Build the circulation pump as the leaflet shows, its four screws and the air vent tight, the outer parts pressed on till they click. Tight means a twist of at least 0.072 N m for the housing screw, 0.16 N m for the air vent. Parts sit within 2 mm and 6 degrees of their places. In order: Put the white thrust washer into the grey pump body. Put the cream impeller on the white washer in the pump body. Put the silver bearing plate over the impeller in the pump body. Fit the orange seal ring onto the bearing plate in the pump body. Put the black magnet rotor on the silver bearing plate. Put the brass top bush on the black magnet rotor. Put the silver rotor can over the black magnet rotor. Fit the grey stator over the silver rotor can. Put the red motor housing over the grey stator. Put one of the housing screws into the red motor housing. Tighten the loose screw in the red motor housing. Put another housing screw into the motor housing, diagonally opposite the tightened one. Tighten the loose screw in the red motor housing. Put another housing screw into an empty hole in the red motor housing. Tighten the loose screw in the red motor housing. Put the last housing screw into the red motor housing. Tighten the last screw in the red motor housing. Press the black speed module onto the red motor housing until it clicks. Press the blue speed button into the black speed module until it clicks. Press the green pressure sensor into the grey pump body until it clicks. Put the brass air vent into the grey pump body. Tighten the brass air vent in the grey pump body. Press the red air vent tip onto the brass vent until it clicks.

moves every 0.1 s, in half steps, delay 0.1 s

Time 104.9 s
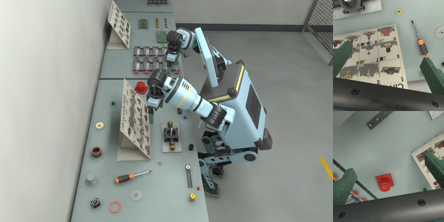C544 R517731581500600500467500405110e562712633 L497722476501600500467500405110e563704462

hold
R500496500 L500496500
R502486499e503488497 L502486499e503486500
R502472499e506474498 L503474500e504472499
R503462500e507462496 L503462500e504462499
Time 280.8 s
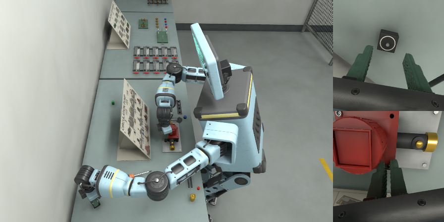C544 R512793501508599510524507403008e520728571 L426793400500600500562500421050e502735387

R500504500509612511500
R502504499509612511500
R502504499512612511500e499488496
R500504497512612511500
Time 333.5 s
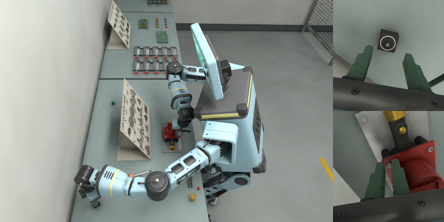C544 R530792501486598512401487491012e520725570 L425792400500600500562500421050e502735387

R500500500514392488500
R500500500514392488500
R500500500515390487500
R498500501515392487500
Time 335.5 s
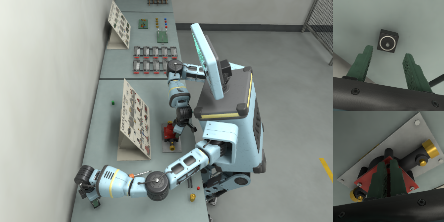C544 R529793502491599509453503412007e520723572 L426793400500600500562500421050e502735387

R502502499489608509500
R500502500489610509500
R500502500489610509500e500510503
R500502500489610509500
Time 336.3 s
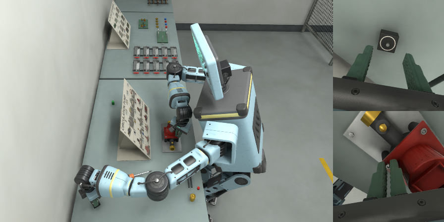C544 R529793502492599508418489556007e520729574 L426793400500600500562500421050e502736387

R499502498491610511500
R499502498491610511500
R500502500489610509500
R498502501489610509500e503514503
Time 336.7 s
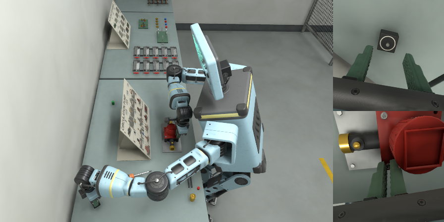C544 R530793502491599508487491599007e520733574 L426793400500600500562500421050e502736387

R498502501489610509500
R498502501491610511500
R498502501492602509500
R498502501494564505500
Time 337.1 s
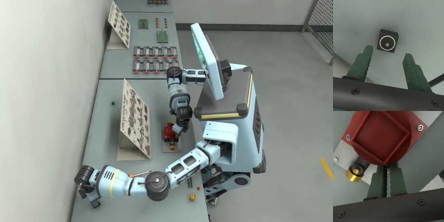C544 R529793502491599508565500576007e521737574 L426793399500600500562500421050e502735387

R498502501497522503510
R498498501504504505505
R500492500509492508500
R502492496510454502500
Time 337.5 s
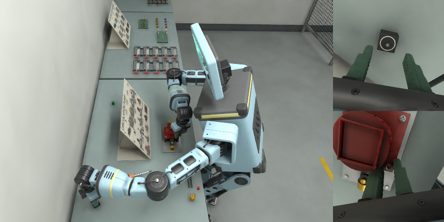C544 R529793502491599508584504554017e521739574 L426793400500600500562500421050e502735387

R503498497512414492500
R502500499514394488500
R502500499515392487500
R502500499515390487500e497472497
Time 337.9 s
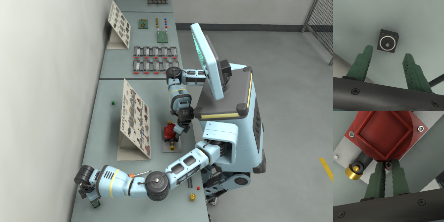C544 R530792502487598511543496590012e520734571 L426793400500600500562500421050e502735387

R500500500514392488500
R500498500514392488500
R500498500514392485500
R500500500515392487500
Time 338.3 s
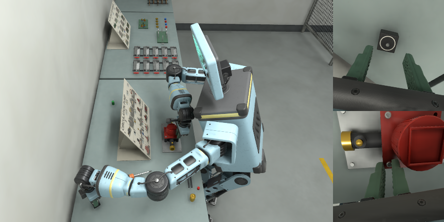C544 R530792501486598511462484591012e520729571 L426793400500600500562500421050e502735387

R500500500514392488500
R500500500515392487500
R498500501515392487500
R500500500514392485500
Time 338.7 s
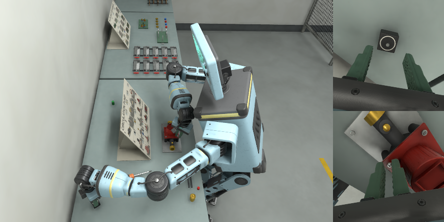C544 R530792502487598512407484532012e520726570 L426793400500600500562500421050e502735387

R500500500514392485500
R500500500514392488500e500480497
R500500500514392488500
R500500500515390487500
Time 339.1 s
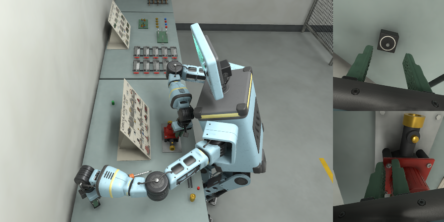C544 R530792502487599511408492461012e520723570 L426793400500600500562500421050e502736387

R500500500515390487500
R498500501515392487500
R497500503514400488500
R497500503509438492500
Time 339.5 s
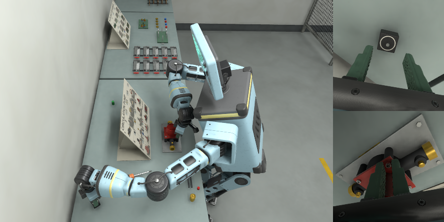C544 R530792502487598511477508403012e520720569 L426793400500600500562500421050e502736387

R498500501503478497500
hold
hold
R500504500495502494500
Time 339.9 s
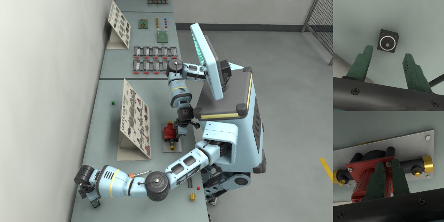C544 R529792502486598511506512401012e520720570 L426793400500600500562500421050e502736387

R500510500491502489488
R500508500493500492500
R500502500
hold
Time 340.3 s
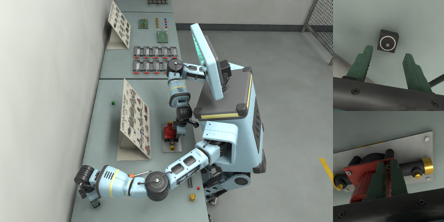C544 R529793502491599507506508400008e520722573 L425793400500600500562500421050e502736387

R500500500498508501500
R500500500495546504500
R500500500492588507500e500502500
R500502500491606508500
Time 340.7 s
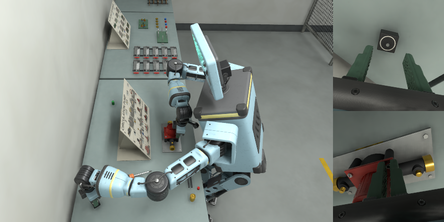C544 R529793502492599507491506401007e520723573 L426793400500600500562500421050e502736387

R500502500491608508500
R500502500491610508500
R500502500491610508500
R500502500489610509500
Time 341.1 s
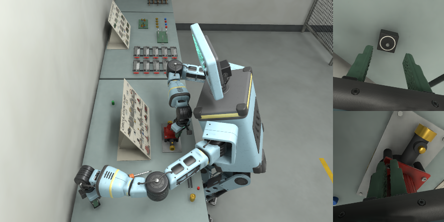C544 R529793502492599507421498439007e520724573 L426793400500600500562500421050e502736387

R500502500491608511500
R500502500492608509500e500506500
R500502500491610508500
R500502500489610509500
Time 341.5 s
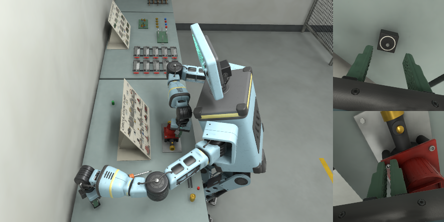C544 R529793502492599508402491518007e520727574 L426793400500600500562500421050e502735387

R500502500491608511500
R500502500492608509500
R500502500492610509500
R500502500491610508500
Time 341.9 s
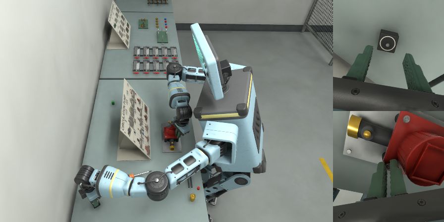C544 R529793502492599507448490585007e520730574 L426793400500600500562500421050e502735387

R500502500491610508500e500512500
R500502500491610508500
R500502500492608509500
R498502501492608509500
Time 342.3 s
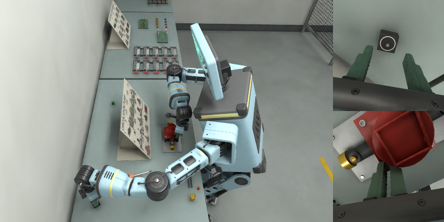C544 R529793502492599507519495598007e521733574 L426793400500600500562500421050e502736387

R498502501491602508500
R498502501494564505500
R498502501498522504510
R498496501505502506505
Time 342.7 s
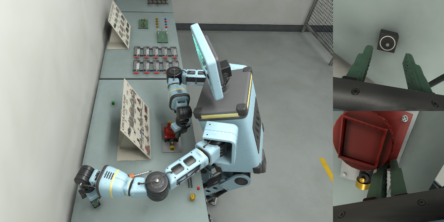C544 R529793502492599507583503555007e521737575 L426793400500600500562500421050e502736387

R500492500509492508500
R503494497510454502500
R503498497513412494500
R502500499514394488500
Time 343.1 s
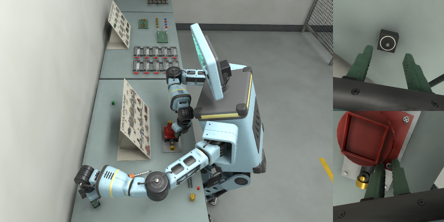C544 R529792502487599511580504560012e520735572 L425793400500600500562500421050e502736387

R502500499515394487500e499474496
R500500500515394487500
R499498498514392488500
R500500500512392487500
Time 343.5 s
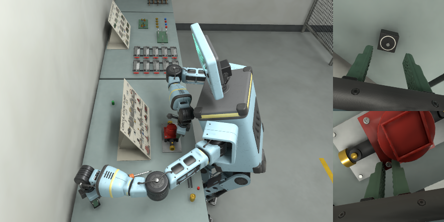C544 R530792502487598512504489599012e520729570 L425792400500600500562500421050e502735387

R501500502514392485500
R500500500515392487500
R499500498514392488500
R500500500514392488500
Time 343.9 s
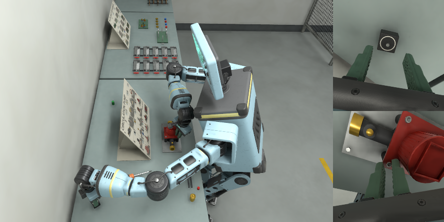C544 R530792502487598511429483568012e520726570 L426793400500600500562500421050e502735387

R500500500515392487500
R500500500515392487500e500480494
R500500500515392487500
R500500500515392487500
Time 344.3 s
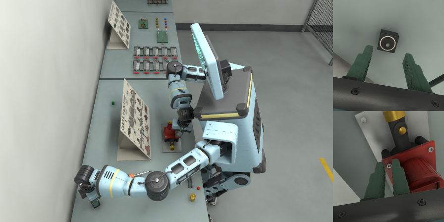C544 R530792502487598511401488492012e520723570 L426793400500600500562500421050e502735387

R500500500514392485500
R500500500512392487500
R500500500514392488500
R498498501515392487500
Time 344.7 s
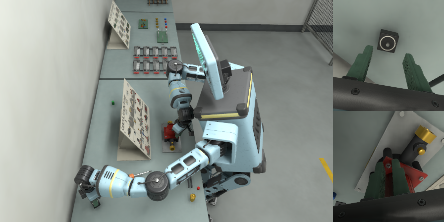C544 R530792502487599511439501421012e520721569 L426793400500600500562500421050e502735387

R497500503514400488500
R497500503509440492500
R498500501503478497500
hold
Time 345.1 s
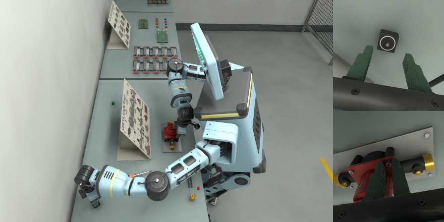C544 R529792502487598512502512401012e520719569 L426793400500600500562500421050e502735387

hold
R500506500495502494500
R500510500490502488487
hold
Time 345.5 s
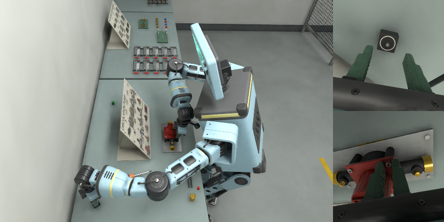C544 R529792502487599511504511401012e520720571 L426793400500600500562500421050e502735387

R500502500497500497500
hold
R500502500500508500500
R500502500497546503500e500496497
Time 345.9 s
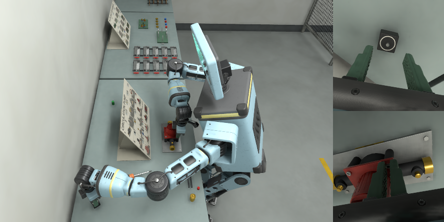C544 R529793502492600506504507400007e521722573 L426793400500600500562500421050e502735387

R500502500494588505500
R500502500492606509500
R500502500492608509500
R500502500491608508500
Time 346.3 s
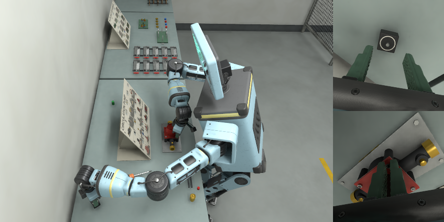C544 R529793502492599507451502413007e520722573 L426793400500600500562500421050e502735387

R502502499491610508500
R500502500491610508500
R499502498491610508500e500506500
R499502498492610509500
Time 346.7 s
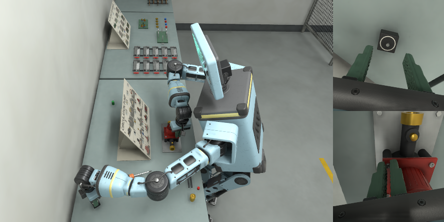C544 R529793502493599507405495468007e520725574 L426793400500600500562500421050e502735387

R499502498492610509500
R499502498491610511500
R499502498491608511500
R499502498492608509500
